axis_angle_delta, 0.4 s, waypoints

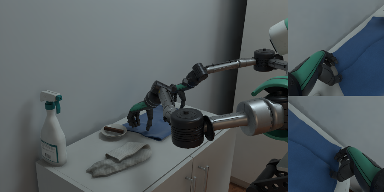R 624 -62 29, 0 1 -100, 100 4 0, 41, tips 15 19 124, 21 75 125, 4 75 126, -13 74 121, -28 76 109. L 614 206 36, 0 -1 -100, -100 5 0, 40, tips 15 -19 124, 21 -74 125, 4 -75 126, -13 -75 122, -28 -77 109. Camera -179 1214 693, 57 -73 -38, -78 -62 2

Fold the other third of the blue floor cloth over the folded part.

right position: 6.4 1.0 1.1; rotation: 0.09 -0.04 1.00 5.0; gripper: 4.0; thumb: 0.0 0.0 0.0; index: 0.0 0.0 0.0; middle: 0.0 0.1 0.0; ring: 0.0 0.0 0.0; little: 0.0 0.0 0.0
left position: 6.3 -0.5 0.5; rotation: 0.01 0.00 -1.00 19.2; gripper: 4.0; thumb: 0.0 0.1 0.0; index: 0.0 0.0 0.0; middle: 0.0 -0.1 0.0; ring: 0.0 0.0 0.0; little: 0.0 0.0 0.0
